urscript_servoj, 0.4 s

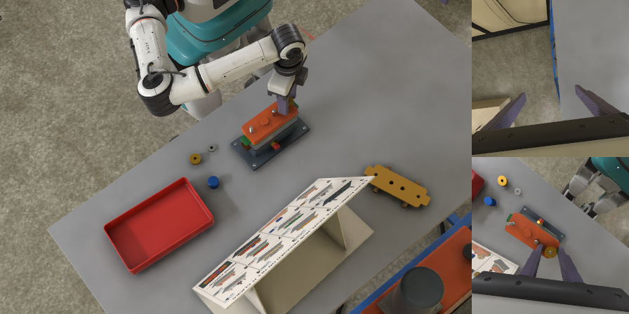R joints 106 31 -84 98 -74 102 -136, 438 -119 1041, 0 0 -100, -43 90 0, 41. L joints -35 134 26 72 129 -86 4, 493 453 1059, 0 0 -100, 0 -100 0, 128. Torso joints 332. Base. Camera 1082 -727 2562, -36 24 -90, 65 76 -6
servoj([1.8476, 0.5463, -1.4725, 1.7091, -1.2997, 1.7716, -2.3804]) # right
rq_move(174) # right
servoj([-0.6139, 2.3419, 0.4489, 1.2577, 2.2458, -1.4933, 0.0683]) # left
rq_move(0) # left
set_torso([0.332])
set_base([0.000, 0.000, 0.0000])

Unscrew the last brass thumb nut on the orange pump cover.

servoj([1.9100, 0.5452, -1.5452, 1.7036, -1.2570, 1.7298, -1.5621]) # right
servoj([-0.6122, 2.3440, 0.4500, 1.2537, 2.2476, -1.4987, 0.0667]) # left
set_torso([0.330])
set_base([0.000, 0.000, -0.0002])
